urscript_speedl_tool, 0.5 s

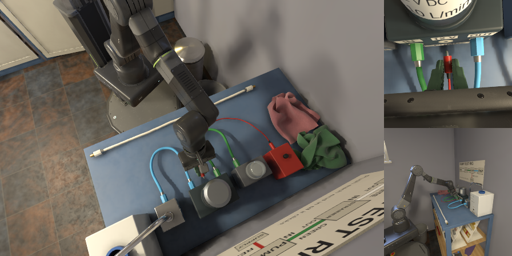R 34 731 122, 18 91 -38, -91 0 -42, 13. Base. Camera 785, 0 93 37, 100 0 0

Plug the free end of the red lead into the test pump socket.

speedl(in_tool([0.035, -0.001, 0.015, 0.01, 0.00, -0.03]), a=5)
rq_move(254)
set_base([0.000, 0.000, 0.000])
